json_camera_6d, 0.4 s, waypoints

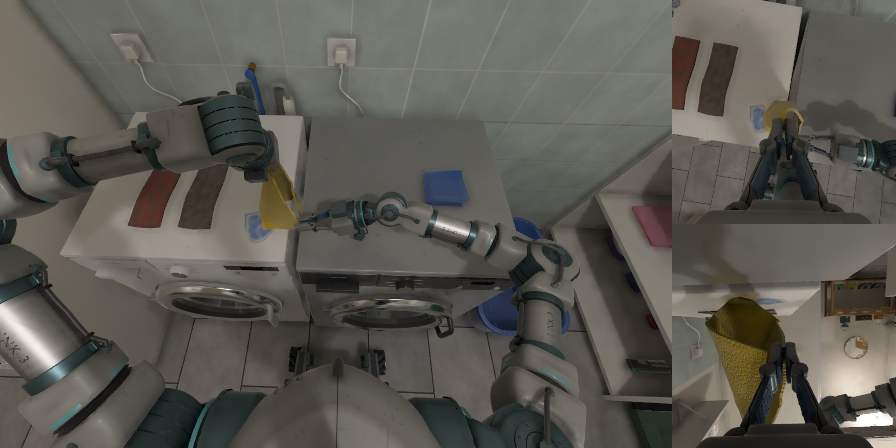R -83 1 708, -94 16 30, 0 87 -49, 2. L -135 -116 571, -5 -1 100, 100 -8 5, 3. Base. Head 2 61. Camera 1559, 0 -49 -87
{"right": {"position": [-0.083, 0.001, 0.708], "rotation": [0.337, 0.458, 0.823, -0.003, 0.874, -0.485], "gripper": 0.002}, "left": {"position": [-0.135, -0.116, 0.571], "rotation": [-0.081, -0.997, -0.019, 0.996, -0.082, 0.047], "gripper": 0.003}, "base": [0.000, 0.000, 0.000], "head": [0.030, 1.058]}

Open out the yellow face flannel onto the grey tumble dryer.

{"right": {"position": [-0.074, 0.000, 0.701], "rotation": [0.386, 0.449, 0.806, -0.003, 0.874, -0.486], "gripper": 0.000}, "left": {"position": [-0.131, -0.114, 0.570], "rotation": [-0.143, -0.990, 0.018, 0.989, -0.142, 0.046], "gripper": 0.005}, "base": [0.000, 0.000, 0.000], "head": [0.030, 1.058]}
